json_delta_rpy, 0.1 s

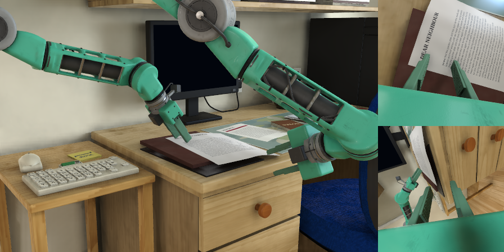R 92 -456 43, 62 63 -46, -32 -33 -89, 40. L 338 -200 29, 39 -42 -82, -73 -68 0, 50. Base. Camera -870 -393 360, 96 14 -23, 14 -99 0

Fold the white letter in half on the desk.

{"right": {"position": {"x": 0.5, "y": 1.8, "z": -6.1}, "rotation": {"roll": 0.9, "pitch": -0.9, "yaw": -0.3}}, "left": {"position": {"x": 0.0, "y": 0.2, "z": -1.4}}}
